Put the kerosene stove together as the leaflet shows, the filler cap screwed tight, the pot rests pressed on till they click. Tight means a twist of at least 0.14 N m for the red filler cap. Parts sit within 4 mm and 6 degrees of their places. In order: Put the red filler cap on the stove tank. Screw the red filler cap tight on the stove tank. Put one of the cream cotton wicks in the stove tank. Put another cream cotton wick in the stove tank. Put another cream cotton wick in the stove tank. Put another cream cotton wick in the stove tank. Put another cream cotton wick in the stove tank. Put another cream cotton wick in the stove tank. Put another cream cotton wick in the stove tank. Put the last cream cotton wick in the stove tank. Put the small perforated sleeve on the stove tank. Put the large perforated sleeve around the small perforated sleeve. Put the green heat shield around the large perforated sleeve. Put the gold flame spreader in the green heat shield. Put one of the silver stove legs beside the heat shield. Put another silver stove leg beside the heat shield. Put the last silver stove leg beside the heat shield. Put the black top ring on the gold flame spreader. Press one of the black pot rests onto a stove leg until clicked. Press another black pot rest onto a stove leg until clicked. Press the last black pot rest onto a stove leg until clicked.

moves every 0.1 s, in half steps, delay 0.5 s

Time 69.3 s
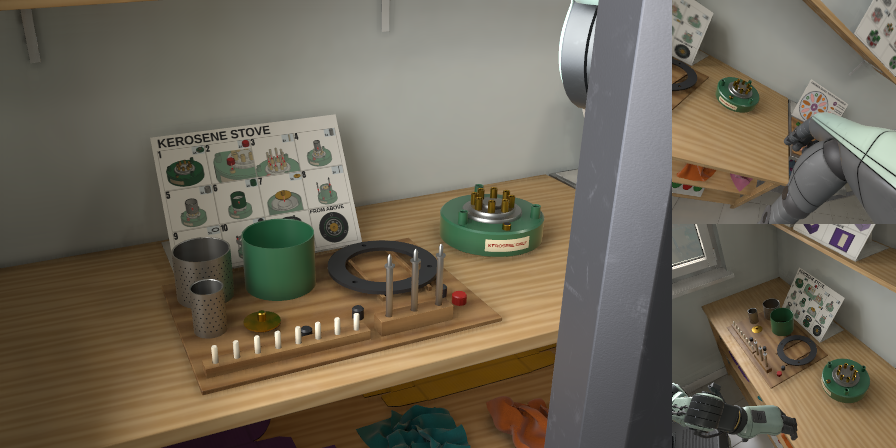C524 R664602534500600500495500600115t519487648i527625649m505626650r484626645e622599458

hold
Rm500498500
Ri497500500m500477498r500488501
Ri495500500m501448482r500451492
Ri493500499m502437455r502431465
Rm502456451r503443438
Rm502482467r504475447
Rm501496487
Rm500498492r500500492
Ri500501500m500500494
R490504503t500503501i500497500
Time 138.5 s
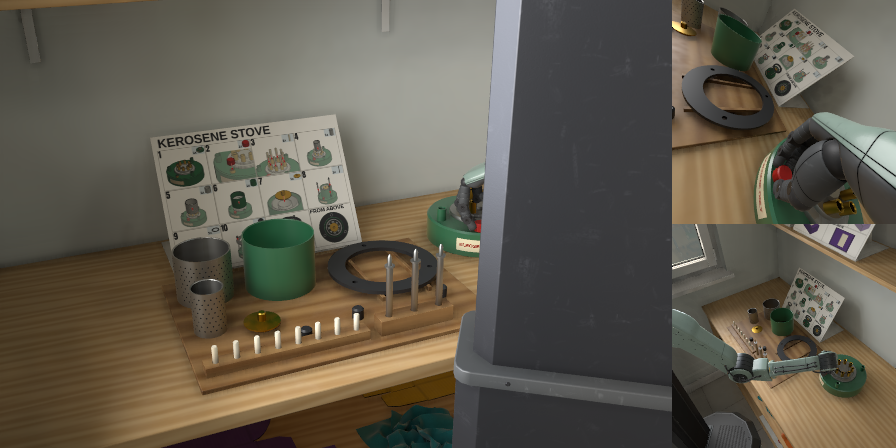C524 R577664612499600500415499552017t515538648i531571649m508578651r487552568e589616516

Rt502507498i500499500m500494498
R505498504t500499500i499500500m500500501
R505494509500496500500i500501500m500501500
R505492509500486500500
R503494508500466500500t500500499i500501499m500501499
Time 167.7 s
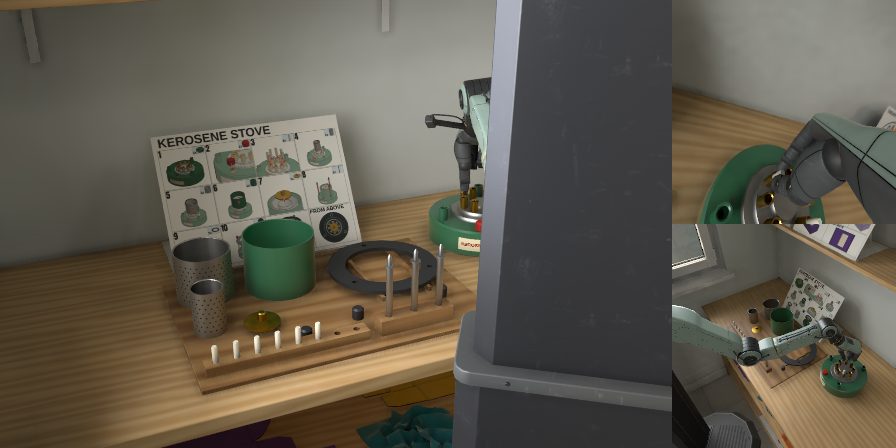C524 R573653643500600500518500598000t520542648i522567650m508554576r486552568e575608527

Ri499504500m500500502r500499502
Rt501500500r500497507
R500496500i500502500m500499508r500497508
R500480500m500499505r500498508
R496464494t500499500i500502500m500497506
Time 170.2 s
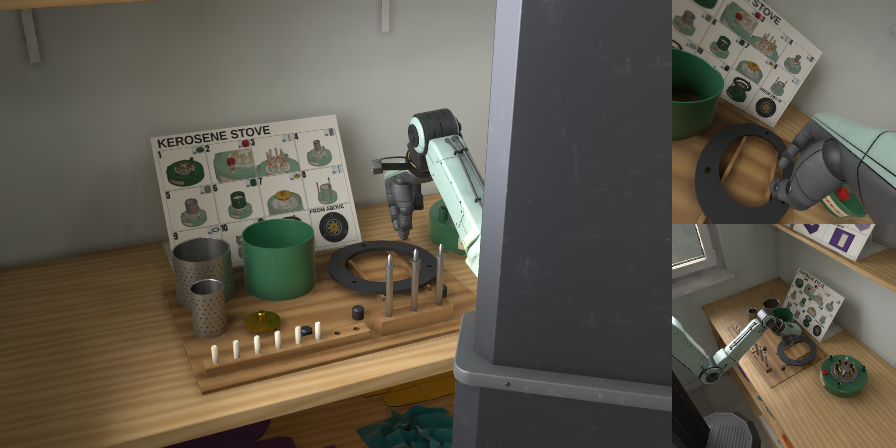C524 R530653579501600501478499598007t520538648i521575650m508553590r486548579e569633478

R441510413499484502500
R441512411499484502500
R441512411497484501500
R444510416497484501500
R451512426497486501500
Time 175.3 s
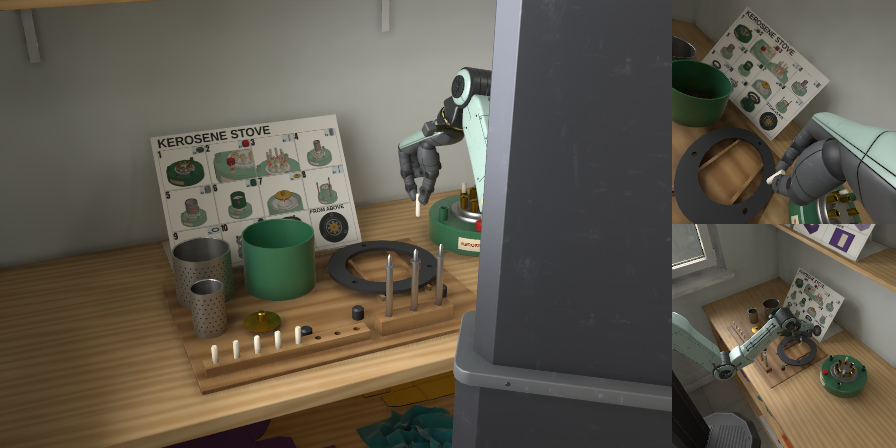C524 R543639594500600499444500583000t519543648i522567650m508553576r486551568e572626499

R557500582
R551504571
R539510557503500499500
R521518533
R506522511
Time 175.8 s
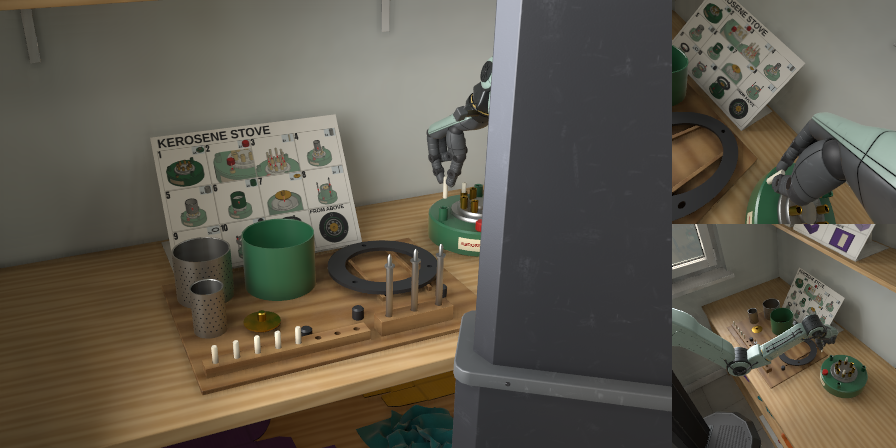C524 R560639617500600499443500582000t519543648i522567650m508553576r486551568e579616517

R498518499
R498506499
hold
hold
R497506501
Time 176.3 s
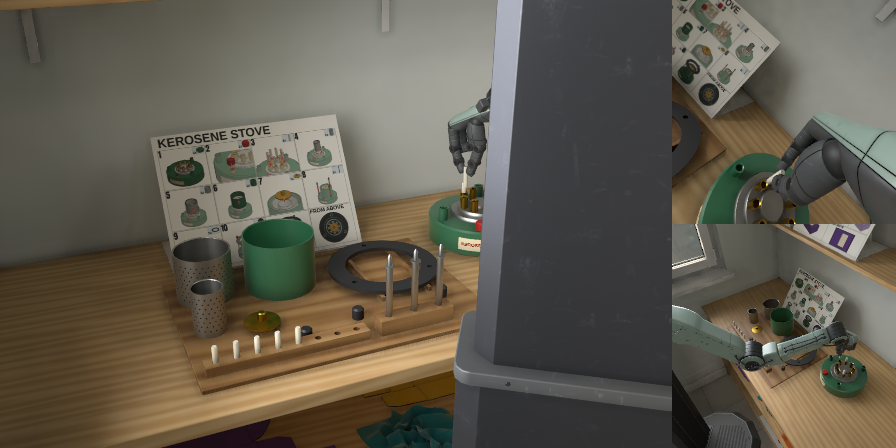C524 R572641635500600499443500582000t520543648i522567650m508554576r486551568e585605530

R497512501
R497516501
R500520500
R500524500
R501528498
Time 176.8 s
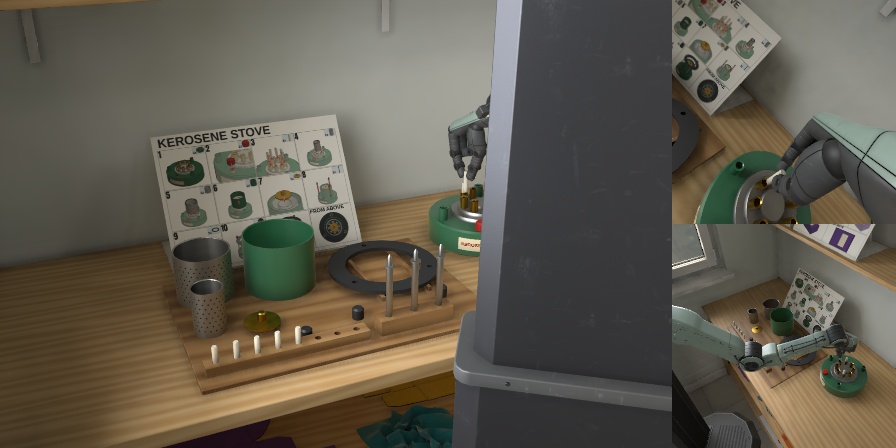C524 R572644635500600500443500582000t520543648i522567650m508554576r486551568e585606529

R501526498
R501522498
R500512500
hold
hold
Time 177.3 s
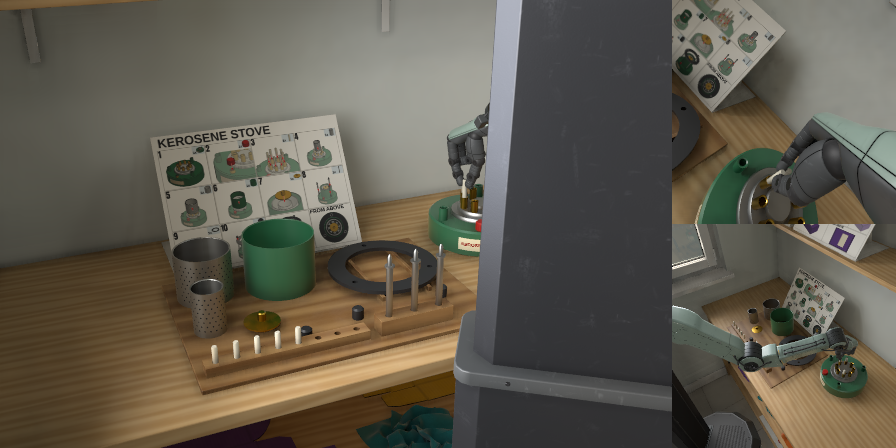C524 R572649635500600500443500582000t520543648i522567650m508554576r486551568e584606529

hold
Rt502504499i501496499
Rt500499500i500499500
Ri500501500
hold
Rt500499500i500501500
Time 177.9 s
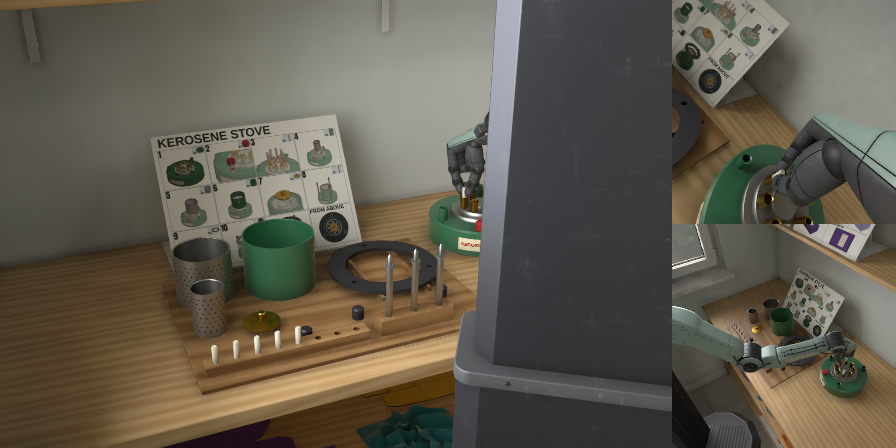C524 R572653635500600500443500582000t520543648i522567650m508554576r486551568e584607528

Ri500501500
Rt500497500i499503500
Rt500498500
Ri499503500m500499503r500499503
Ri500503500m500499504r500497507
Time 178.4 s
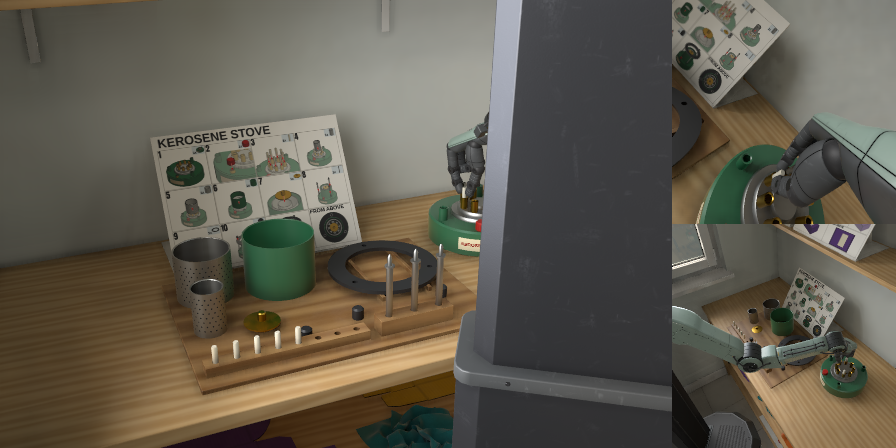C524 R572653635500600500443500582001t520542648i522569650m508554576r486551568e584607528

R500490500m500499509r500497508
R500472500m500500506r500499507
R489466485t500499500i499501500m500501505r500500505
R468474457m500500503
R449492434i500501500m500500503r500500502
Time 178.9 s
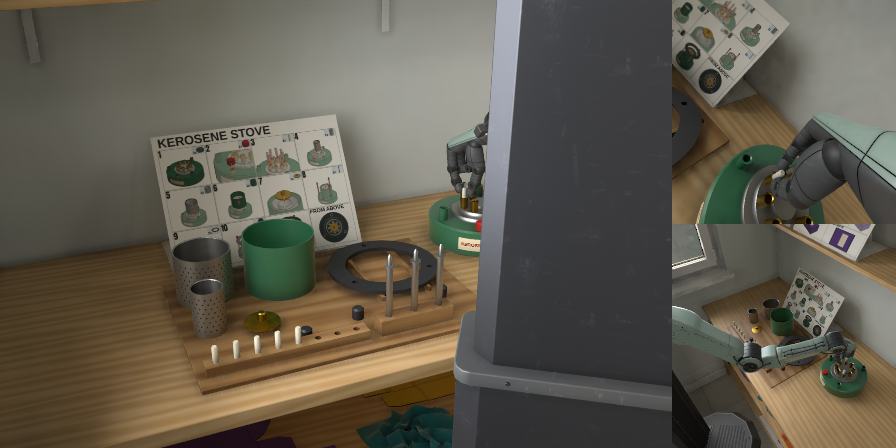C524 R572653635500600500443500582004t519539648i521572650m508553578r486551569e584607528

R439502421498498499500
R437510416m499500502
R435510417499498502500
R435510415
R435510415
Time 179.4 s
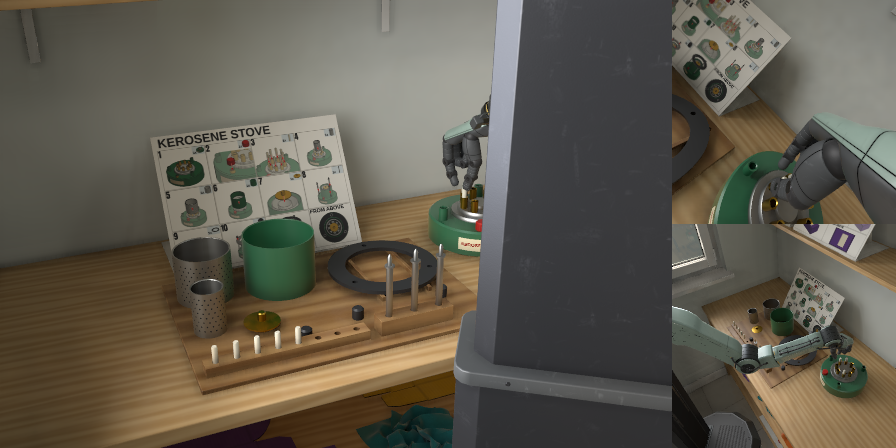C524 R567647629500600501443499582006t519538648i521575650m508553587r486548579e583610525

R435512415
R435512415
R435510415497498501500
R437510416
R436510418498498499500
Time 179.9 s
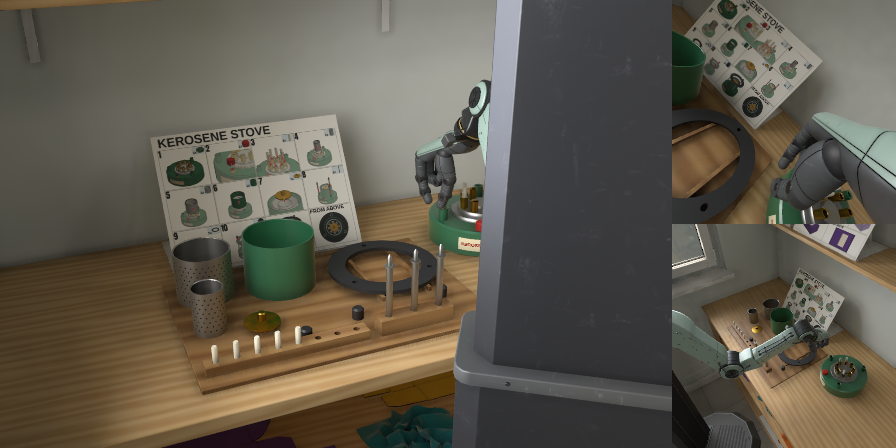C524 R550649606500600501442499582006t519538648i521575650m507553589r486549580e576623506

R436510418
R436508418
R437508416
R436510418499498502500
R436510418
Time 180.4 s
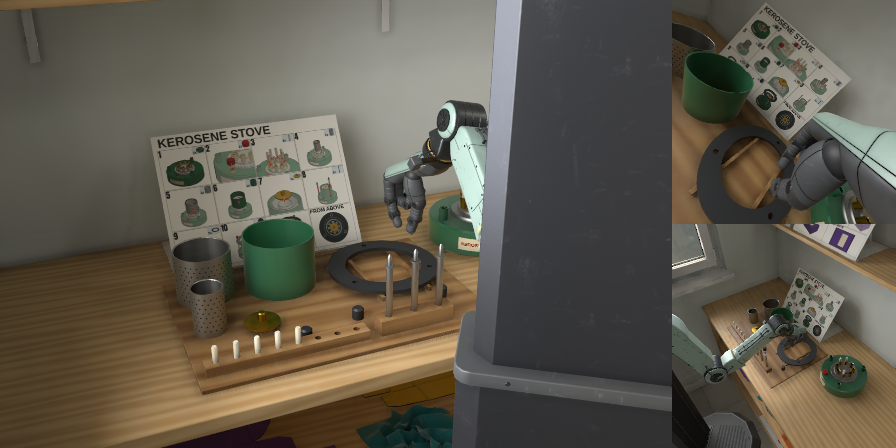C524 R532652583500600501442499581006t519538648i521575650m507553589r486549580e571631486

R439510417
R438508418497498501500
R436508418
R437510416
R437510416
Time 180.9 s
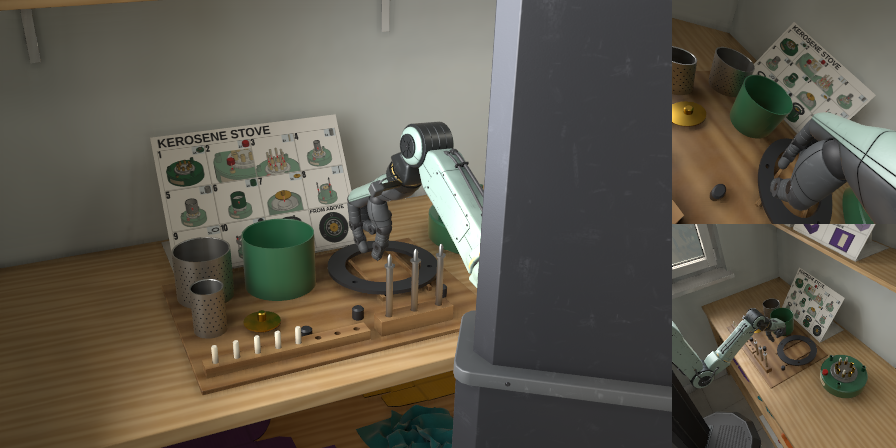C524 R514654560500600501441499581006t519538648i521575650m507553589r486549580e571634470

R436508418
R442510424500498500500
R451514435
R464518455
R483522478
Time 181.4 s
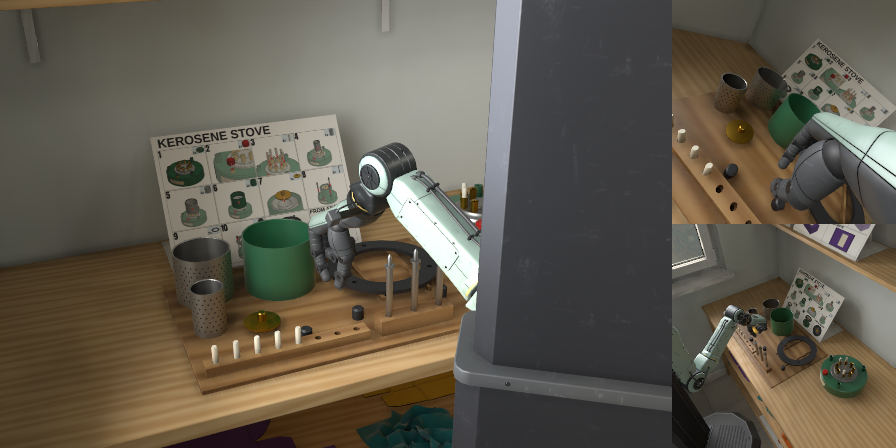C524 R497657536500600500440500580006t519538648i521575650m507553589r486549580e575635461

R496520494
hold
hold
R500500500
hold
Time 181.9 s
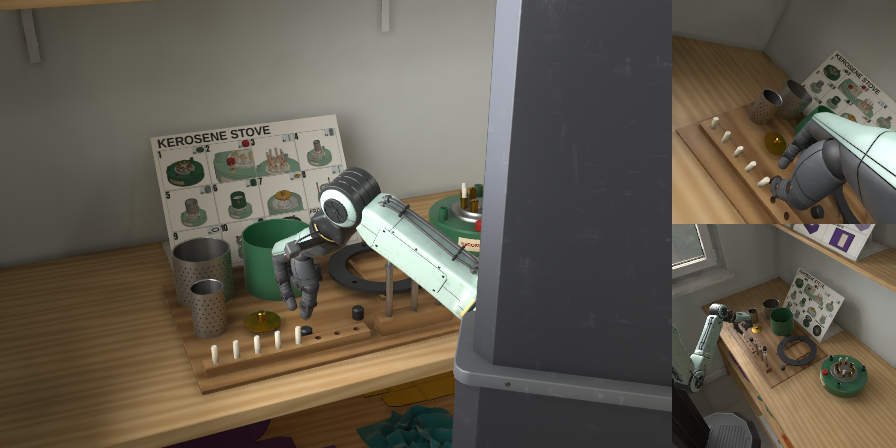C524 R484661519501600501440500580006t519538648i521575650m507553589r486549580e575635459

R501510498
R501526498
R501534498
R501532498
R501522498
hold
